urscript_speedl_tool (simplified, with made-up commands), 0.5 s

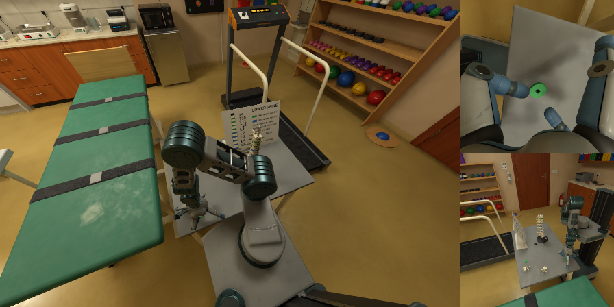R -159 836 257, 0 100 0, 15 0 99, 41, tips 0 -30 128, 124 0 138, 0 30 127, -124 0 138. Base. Head -22 52. Camera 855, 0 78 62, 100 0 0

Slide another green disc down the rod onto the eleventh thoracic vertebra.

speedl(in_tool([0.002, 0.001, 0.036, 0.00, 0.00, -0.02]), a=5)
rq_move(189)
set_thumb([0.000, 0.000, 0.000])
set_index([0.000, 0.000, 0.000])
set_middle([0.000, 0.000, 0.000])
set_ring([0.000, 0.000, 0.000])
set_base([0.000, 0.000, 0.000])
set_head([0.00, 0.00])
